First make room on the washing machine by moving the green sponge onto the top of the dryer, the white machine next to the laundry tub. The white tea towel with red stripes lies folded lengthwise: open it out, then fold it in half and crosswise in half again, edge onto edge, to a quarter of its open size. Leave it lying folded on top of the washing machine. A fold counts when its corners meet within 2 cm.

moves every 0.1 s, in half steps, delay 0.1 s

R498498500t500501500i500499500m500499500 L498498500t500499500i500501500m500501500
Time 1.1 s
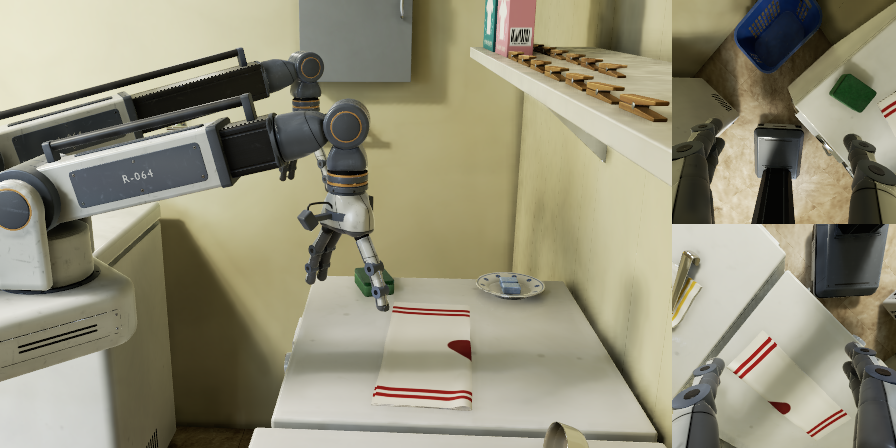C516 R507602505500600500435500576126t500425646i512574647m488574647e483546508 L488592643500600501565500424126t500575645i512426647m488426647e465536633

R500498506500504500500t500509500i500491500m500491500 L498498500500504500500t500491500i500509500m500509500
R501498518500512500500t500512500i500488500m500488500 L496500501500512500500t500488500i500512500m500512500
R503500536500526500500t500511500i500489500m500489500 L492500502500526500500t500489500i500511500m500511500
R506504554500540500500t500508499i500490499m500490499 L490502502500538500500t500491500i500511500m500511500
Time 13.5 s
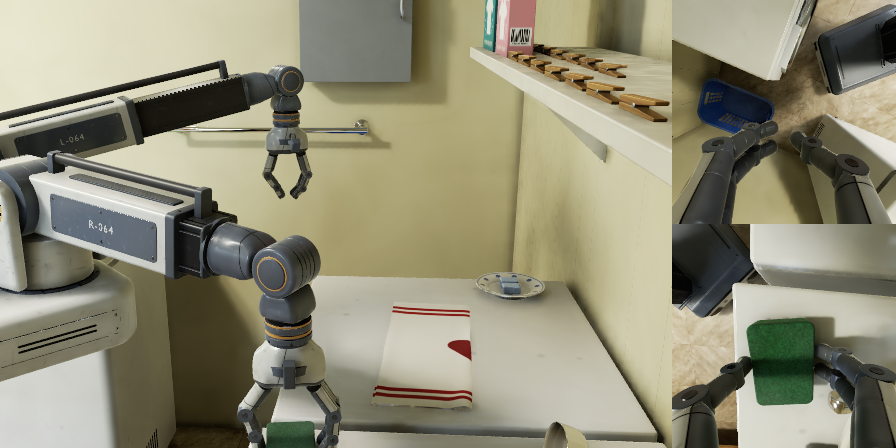C516 R488638460500600500600500506069t500456646i512542647m488543647e466575473 L477599647500600500404500473012t500515645i512486646m488486646e454543636

hold
Rt500501500
Rt500501500m500499500
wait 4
R498484500
R498468500 L500498500
R500450502 L503500495500502500500
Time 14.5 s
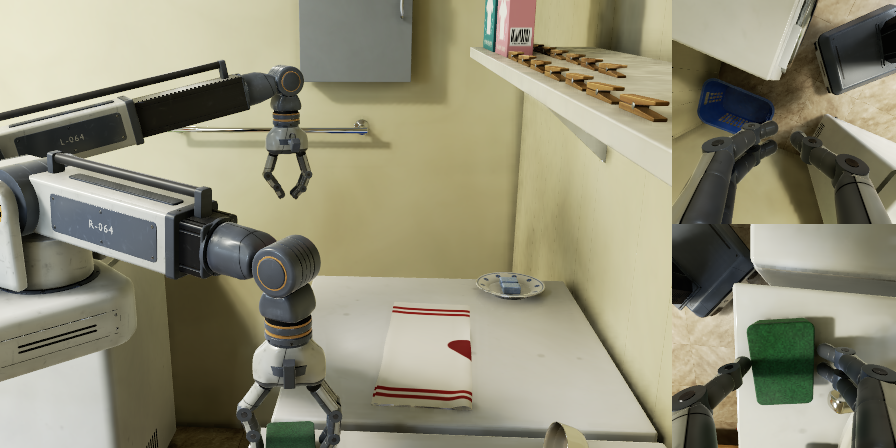C516 R488637460500600500600500506072t500455645i512544647m488544647e466574473 L477599647500600500404500473012t500515645i512486646m488486646e454543636

R504438507t500504500i500496500m500496500 L510504489
R513442519500502500500t500512500i500488500m500488500 L524514473500506498500
R522456530500504500500t500512500 L541524457500512498500
R533472539500504500500t500512500i500488500m500488500 L555532439501516498500
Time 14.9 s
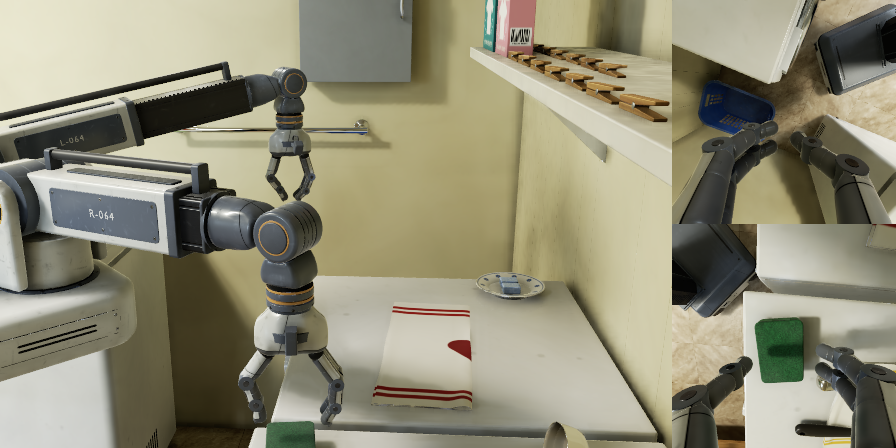C516 R489626462500600500600500505065t500459646i512541647m488541647e467565474 L480601644500600500403500475012t500515645i512486646m488486646e457544634

R538480544500504500500t500512500i500488500m500488500 L563538432501518496500
R539484548500506500500t500512500i500488500m500487500 L566540427501518496500
R539484548502506500500t500512500i500487500m500487500 L568538427501518496500
R539484548502506500500t500503500i500498500m500498500 L568538427501518496500
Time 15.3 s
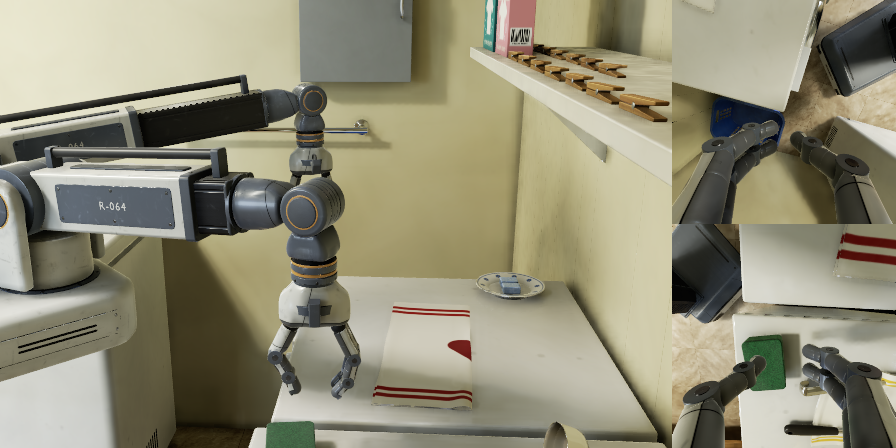C516 R498621472500600499600500501031t500476646i512524647m488524647e476561483 L495610629502600501401502489012t500515645i512486646m488486646e471553619

R538486546t500505499i500496499m500496499 L566538427501518496500
R537492546500504500500t500504500i500496500m500495500 L563538430500514492500
R536500543t500503499i500497499m500496499 L559534433499510488500
R533510541t500505499i500495499m500495499 L555530439500506484500
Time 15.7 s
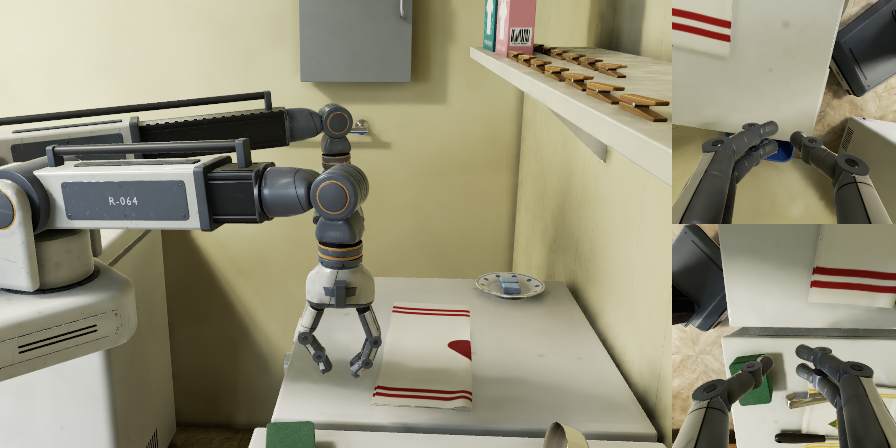C516 R505620481500600500600500498022t500481645i512520647m488519647e481560488 L507617616505600501400505500012t500515645i512486646m488486646e479558610

R530518538t500501500i500499500m500499500 L551526442501504479500
R528524538t500503499i500497499m500497499 L550524444500502477500
R528526536t500500501i500498501m500499501 L550526446500500475500
R530524538t500501500i500499500m500499500 L550526444500500475500
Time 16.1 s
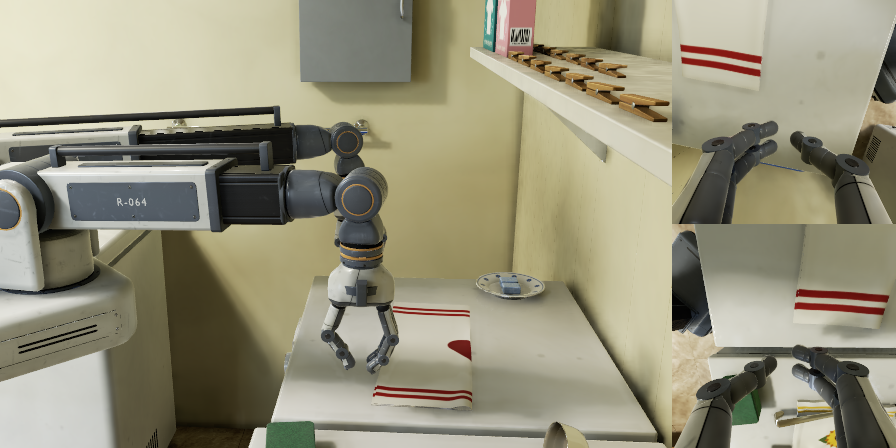C516 R512624489499600500600501498015t500484645i512516646m488516646e488563495 L520624603518598501402518503013t500515645i512486646m488486646e483565599

R530524536501502498500t500500501i500499501 L548524445500500475500
R528524536 L546524447498500478500
R525522533 L543522452499500480500
R519516526 L532516463500500484500
